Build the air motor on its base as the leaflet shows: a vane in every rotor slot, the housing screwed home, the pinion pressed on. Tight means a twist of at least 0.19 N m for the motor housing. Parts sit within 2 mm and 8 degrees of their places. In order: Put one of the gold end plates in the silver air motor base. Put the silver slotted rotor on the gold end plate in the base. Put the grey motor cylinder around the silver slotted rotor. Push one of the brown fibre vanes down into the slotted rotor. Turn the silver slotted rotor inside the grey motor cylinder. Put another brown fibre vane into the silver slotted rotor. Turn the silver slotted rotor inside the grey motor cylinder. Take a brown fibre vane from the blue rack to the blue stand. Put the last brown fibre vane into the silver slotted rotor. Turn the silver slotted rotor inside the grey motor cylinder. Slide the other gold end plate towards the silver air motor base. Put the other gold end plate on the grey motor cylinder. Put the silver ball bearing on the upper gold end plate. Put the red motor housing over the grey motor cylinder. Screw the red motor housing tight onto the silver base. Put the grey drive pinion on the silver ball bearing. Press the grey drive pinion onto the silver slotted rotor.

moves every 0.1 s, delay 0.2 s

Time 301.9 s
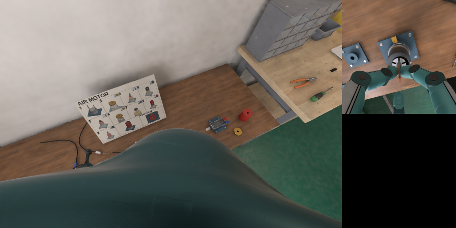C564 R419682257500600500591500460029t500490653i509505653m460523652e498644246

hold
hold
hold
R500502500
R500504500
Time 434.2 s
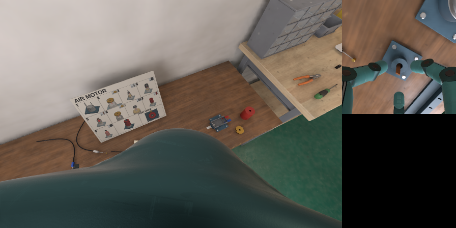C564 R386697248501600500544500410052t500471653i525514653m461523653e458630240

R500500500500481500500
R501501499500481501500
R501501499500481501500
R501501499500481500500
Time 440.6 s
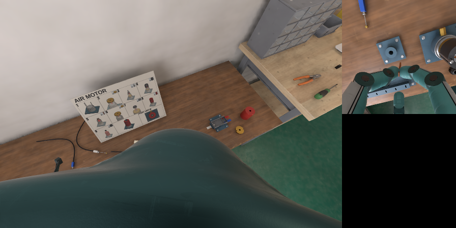C564 R394678248497600502590504458026t500492653i508505653m461523653e475639244

R521487501500515500500
R522490502500516501500
R522491502500516501500
R522492502500516501500
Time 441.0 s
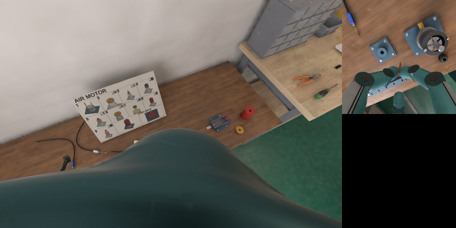C564 R402671249496600503580505440026t500492653i508505653m461523653e479640243

R522493503501516501500
R521496508501515501500
R521499513500515500500
R520502518499515500500
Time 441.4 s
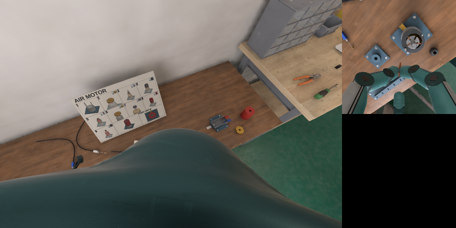C564 R411667250494600505564507423026t500492653i508505653m461523653e484641242

R519505520499515500500
R514510516499514501500
R509514509500513501500
R504515503500511500500
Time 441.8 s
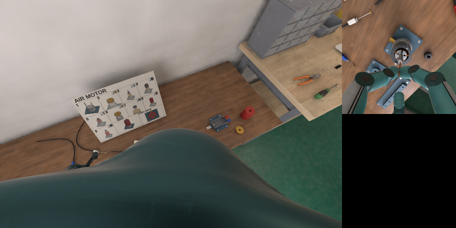C564 R419668257494600505546507411026t500492653i508505653m461523653e489643244

R501515500500509500500
R499511499500506500500
R499507499500504500500
hold
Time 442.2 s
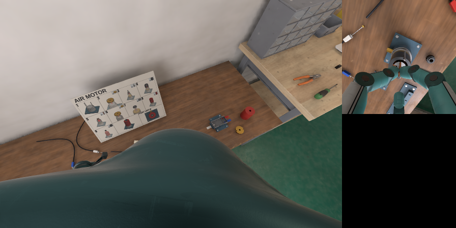C564 R422673259494600505531507405026t500492653i508505653m461523653e491643244

hold
hold
R498501498
R496503497
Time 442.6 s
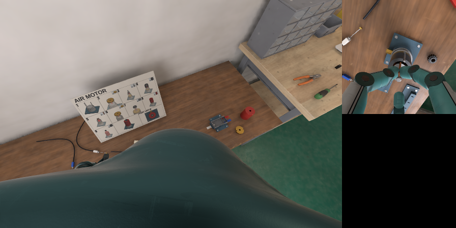C564 R422675259494600506527507404026t500492653i508505653m461523653e491643244

R496503497
R497503498
R498502499
R499503500
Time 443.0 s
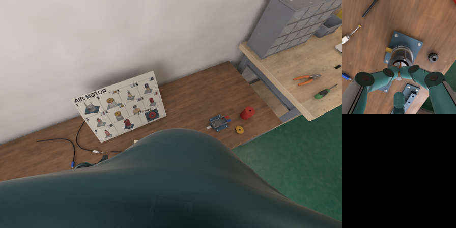C564 R420676258494600506527507404026t500492653i508505653m461523653e490643244

hold
R500501500
hold
hold
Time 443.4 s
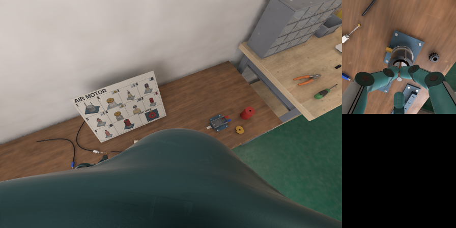C564 R420677258494600506527507404026t500492653i508505653m461523653e490643244

R500501500
R500503500500499500500
R501504500
R501504500
R500503500
R500503500
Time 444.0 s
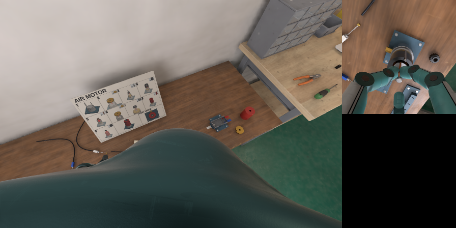C564 R420678258494600506528507404026t500492653i508505653m461523653e490643244

R500503500
R500503500
R500502500
hold
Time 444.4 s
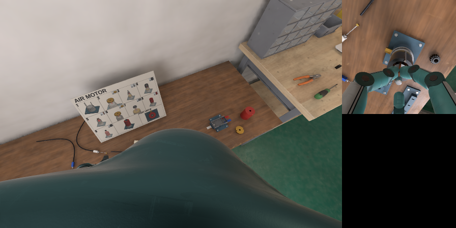C564 R420680258494600506528507404026t500492653i508505653m461523653e491643244

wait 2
R500501500
R500502500
R500503500
R500503499
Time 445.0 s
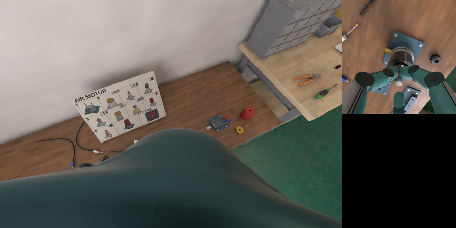C564 R420680258494600506528507404026t500492653i508505653m461523653e491643244

hold
R500501500
hold
hold
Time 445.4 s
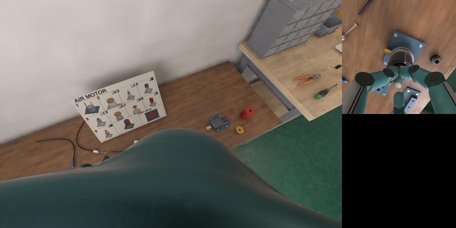C564 R420681257494600506528507404026t500492653i508505653m461523653e491643244

Rt500495499i504502500m506496500
Rm504498501
Rm504498501
Rt500495500i504502500m504497501
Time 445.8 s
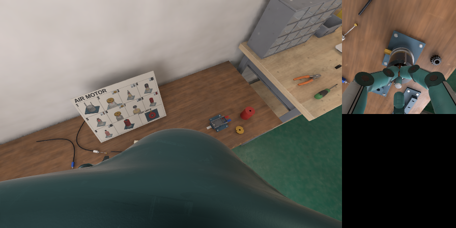C564 R420681257494600506528507404026t500491653i509505652m461522653e491643244

Rt500494500i504502500m505497500
Rt500496500m506497500
Rm506497500
Rm506497500
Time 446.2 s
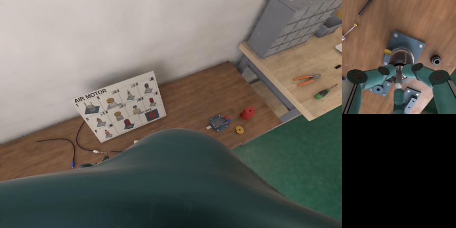C564 R420681257494600506528507404030t500484653i513508652m467519654e491643244

Rm506497499
Rm506496499
Rm506497499
Rm506497499
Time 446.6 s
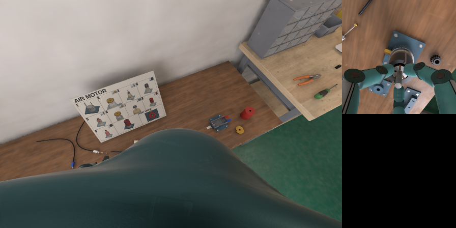C564 R420681257494600506528507404027t500482653i515509652m474515653e491643244

R501500500500501500500m508495498
R500499500499504499500m509495498
R500498500497508498500m509495497
R498498499496511497500m501499499
R498498499497513497500m497502501
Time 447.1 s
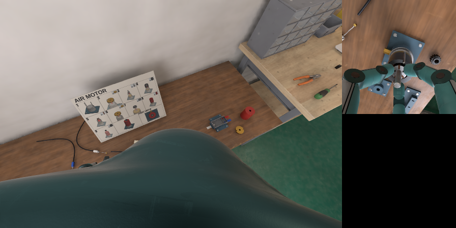C564 R420681257495600505526506404021t500482653i515509652m481511652e491643244

R498498499498513497500m495503501
R499498499498512498500
R499498499498509499500
R499498499499506500500
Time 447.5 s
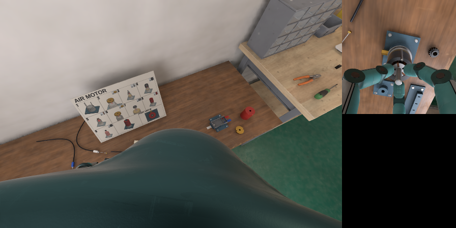C564 R419680257499600501510501400021t500482652i515509652m482511652e485642244

R500499499500503500500
hold
R500500500
hold
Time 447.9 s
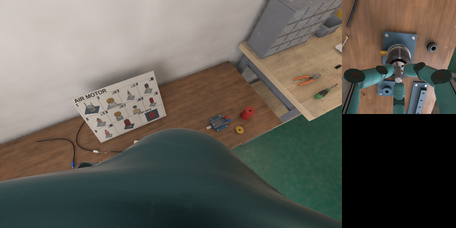C564 R419680256500600500500500400023t500482652i515509652m480512652e482641244

hold
R499500501
R498500502
hold
hold
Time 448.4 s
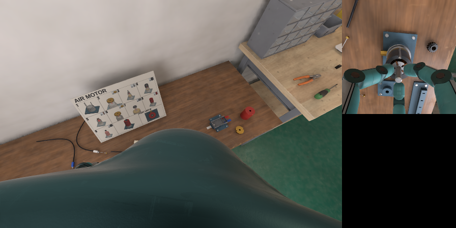C564 R419680257500600500500500400023t500482652i515509652m480512652e482641244

hold
Rt500507500i495497500m505497501
hold
Rt500506500i495497500
Rm505497501
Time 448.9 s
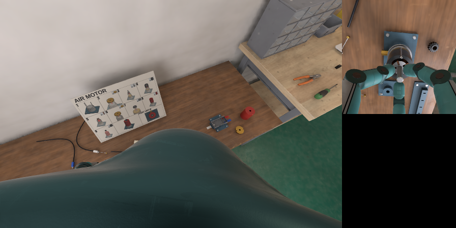C564 R419680257500600500500500400017t500486653i513508653m481511653e482641244

Ri495497499m505497500
Rt500502499i494496498m506497499
Rt500503499i493496498m505497499
Rt500504499i493496497
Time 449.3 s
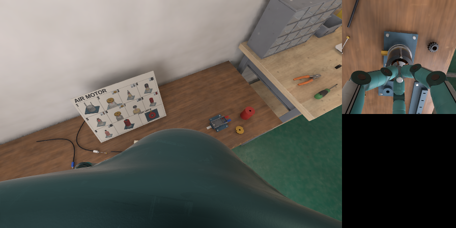C564 R419680257500600500500500400009t500489653i510506653m487507654e482641244

Ri492496496m505497498
Rt500504498i493496496m507496497
Rt500505497i494497496m509495496
hold
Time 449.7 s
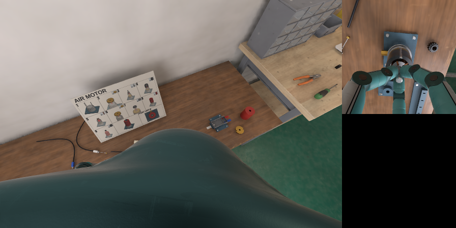C564 R419680257500600500500500400006t500489653i509505654m489506654e482641244

hold
R500500500500498500500t500500499i498499499m502499499
R500500500500495500500i497499498m503498497
R500500500500491500500t500501500i496498498
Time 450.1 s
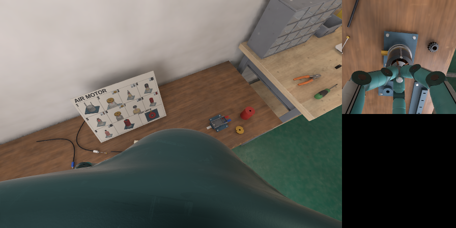C564 R419680257500600500500500400006t500490653i510506653m490506653e482641244

R500500500500489500500t500503500i495497497
R500500500500487500500t500504500i494496497m505497497
R500500500500485500500t500505499i493496496m507496497
R500500500500484500500
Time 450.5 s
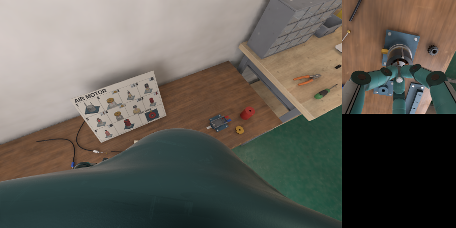C564 R419680257500600500513500401007t500489653i510506653m490506652e484641244

R500500500500483500500
R501500500500483500500t500500498i498499500m502499500
R501500500500483500500t500500497i497498499m503498499
R501500500500483500500t500500497i496498499m504498499
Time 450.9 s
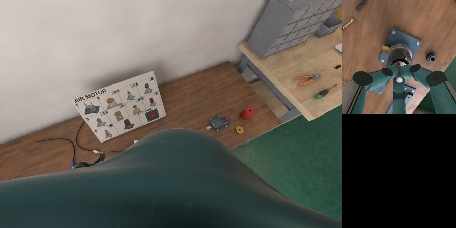C564 R419680257500600500536500407006t500490654i510506653m490506653e487642244

R501500500500483500500t500502497i494497498m506497498
R500500500500483500500t500504499i493496497m507496497
R500500499500483501500t500506500i493496496m507496496
R500500499500483501500
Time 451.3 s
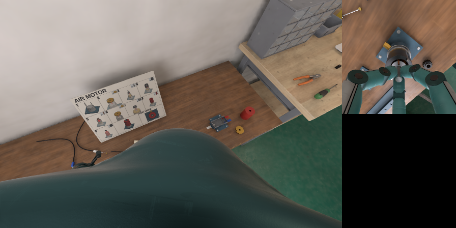C564 R419680257501600500557500418007t500488651i510506654m490506654e491643245

R500500499500483500500t500502501i499499499m501500499
R500501500500483500500t500502500i498499498m501499498
R501501500499483500500t500503499
R501500500499484500500t500505497i497498497
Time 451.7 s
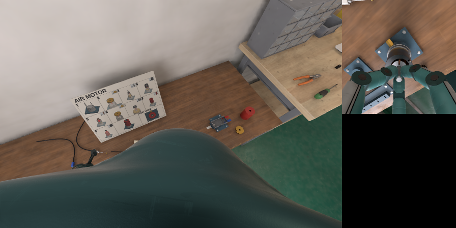C564 R419680256500600500575500434007t500489654i510506654m490506653e494643245

R500500500500485500500t500506496i495497497m503498498
R500500499500487500500t500506495i494496497m505497498
R500500499500490500500
R500500500500493500500
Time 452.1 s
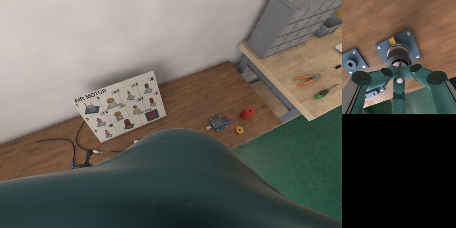C564 R419680256501600500588500453006t500490652i510506652m489506653e496644246

R500500500500494500500
hold
hold
hold
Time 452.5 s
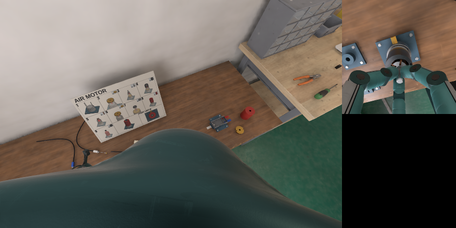C564 R419680256501600500593499462006t500490651i510506653m490506653e497644246

hold
R500500500500501500500
R500500500500503500500
R500500500500505501500
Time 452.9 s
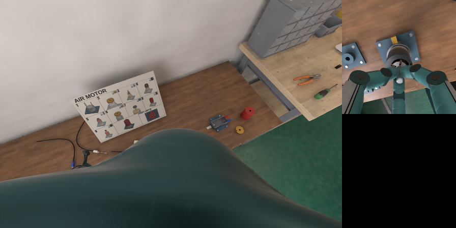C564 R419680256501600500593499462006t500490651i510506653m490506653e497644246

R500500500500507501500
R500500500500509500500
R500500501500511500500
R500500501500512500500
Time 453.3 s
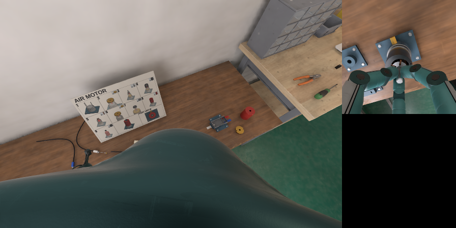C564 R419680256500600500589500455006t500490651i510506653m490506653e497644246

R500500501500512500500
R499500500500512500500
R500500500500512500500
R500500500500512500500
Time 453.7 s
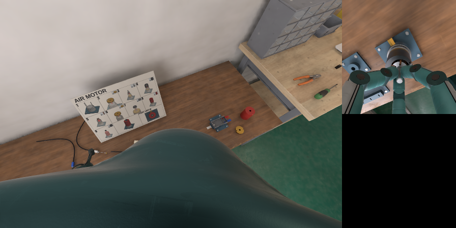C564 R419680257500600500581500441006t500490651i510506653m490506653e496644246

R500499500500513500500
R499499500500513500500
R500500500500512499500
R500500500500512499500
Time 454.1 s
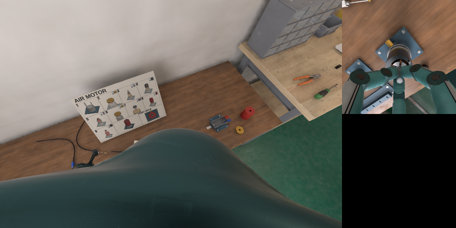C564 R419680256500600499569500427006t500490651i510506653m490506653e494643245

R500499500500512500500
R500499500500511500500
R500500500500509500500
R500500500501507500500
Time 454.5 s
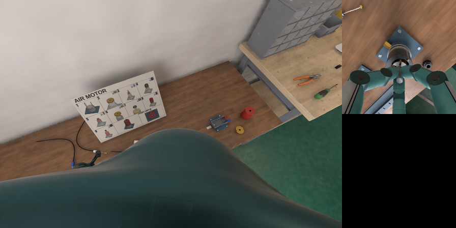C564 R419680257500600499555499417006t500490651i510506653m490506653e491643245

R500499500500505500500
R500499500500503500500
hold
hold
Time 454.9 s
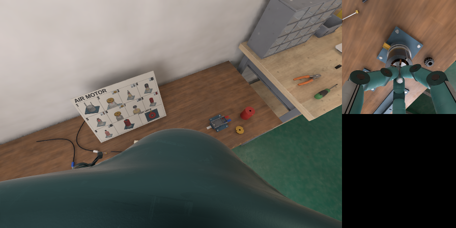C564 R419680257500600499547499412006t500490651i510506653m490506653e490643245

Rt500500501i499499500m501499500
Ri499500500
Rt500500499i500500499m499500500
Rt500499499i501500500
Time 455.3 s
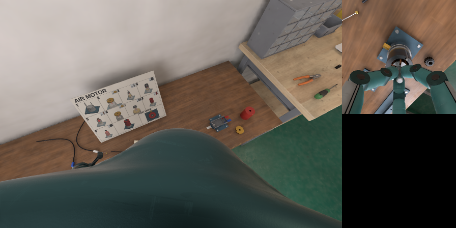C564 R419680257500600500547500412007t500489652i511506653m489506653e490643245

Rt500498499i502501499m498501499
Rt500498500i502501500m498501500
Rt500495500i505503500m494503500
Rt500488501i509505500m490506500
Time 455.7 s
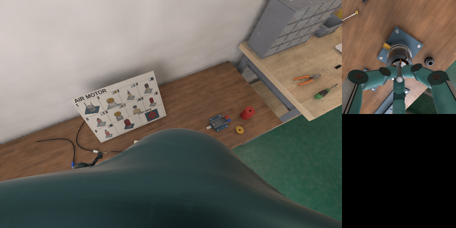C564 R419680257500600500547500412010t500487651i512507653m488507653e490643245

Rt500483501i513508500m487507499
Rt500481501i515509500m485509500
Rt500482500i516509500m484509500
Ri512507500
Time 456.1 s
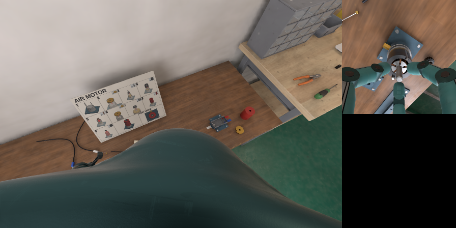C564 R419680257500600500547500412036t500473652i522513653m477513653e490643245

hold
hold
hold
hold
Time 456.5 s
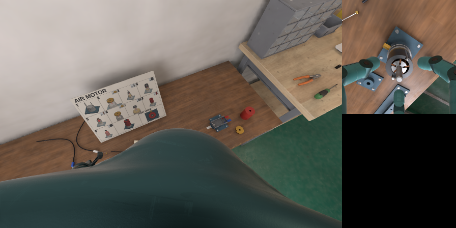C564 R419680257500600500547500412067t500458652i536521653m464521653e490643245

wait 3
R500498500
R500495500
R500491500
R500489500
R501488500
R501488500
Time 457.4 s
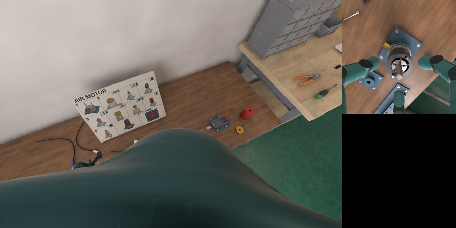C564 R419678257500600500547500412068t500458652i536521653m464521653e489643245

R501490500
R500493500
hold
hold
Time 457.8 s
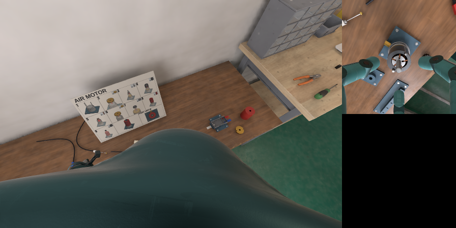C564 R419673257500600500547500412068t500458652i536521653m464521653e488642245

hold
R500502500t500505501i495497500m505497500
R500503500t500511501i490494500m510494500
R500506500t500512500i489494500m511494500
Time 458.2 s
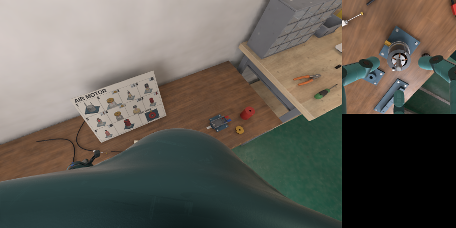C564 R419672257500600500547500412067t500458652i536521653m464521653e487642245

R500508500500499500500t500513500i489494500m511494500
R500510500t500513500i489494500m511493500
R500511500t500503499i496498499m504498499
R500510500t500508497i490494496m510494496
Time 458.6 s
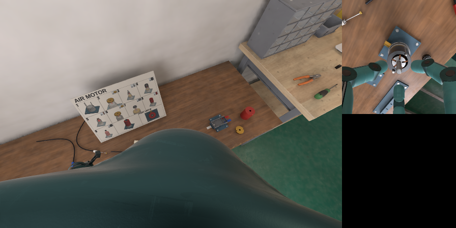C564 R419675257500600500547500412039t500473653i524514653m476514653e488642245

R500508500500499500500t500503500i496498500m503498500
R500506500t500505499i495497499m505497499
R500504500t500507497i492495496m508495496
Rt500501500i499500500m501499500
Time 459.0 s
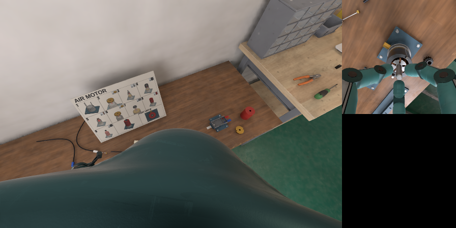C564 R419679257500600500548499412021t500481652i516509651m484509652e489643245

Rt500497502i503502502m497502502
hold
Rt500498501
Rt500502500i499499500m501499500
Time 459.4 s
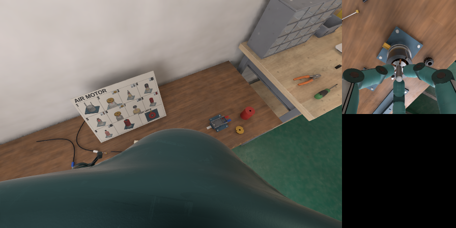C564 R419680257500600500548500412019t500482652i515509651m485509652e490643245

Rt500505500i496498500m504498500
Rt500505500
Rt500505500i496498500m504498500
Rt500505500i496498500m504498500
Ri496498500m504498500
